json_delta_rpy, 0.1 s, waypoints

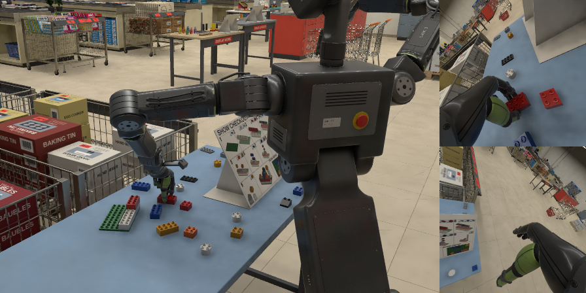R 481 -248 494, 0 0 -100, 100 0 0, 96, tips 15 -12 123, 21 106 124, 4 106 125, -13 107 122, -28 104 102. L 387 384 25, 0 0 -100, -89 46 0, 26, tips 15 -28 124, 24 -69 125, 6 -69 125, -10 -40 64, -21 -39 57. Base. Camera -1021 627 748, 89 -28 -35, -29 -96 2

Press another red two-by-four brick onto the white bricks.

{"right": {"position": {"x": 0.2, "y": 0.5, "z": 0.1}, "rotation": {"roll": 0.0, "pitch": -0.1, "yaw": 0.0}}, "left": {"position": {"x": -0.8, "y": 1.8, "z": 24.8}, "rotation": {"roll": 0.2, "pitch": -0.4, "yaw": -0.1}, "grip": 0.11, "thumb": {"thumb_x": 4.0, "thumb_y": -33.1, "thumb_z": -14.1}, "index": {"index_x": -1.9, "index_y": 18.1, "index_z": -5.9}, "middle": {"middle_x": -0.7, "middle_y": 19.0, "middle_z": -6.9}, "ring": {"ring_x": 0.0, "ring_y": 0.0, "ring_z": -2.9}, "little": {"little_x": 0.7, "little_y": -0.5, "little_z": -1.6}}, "base": {"forward": -0.1, "left": 0.2, "turn_left": 0.0}}
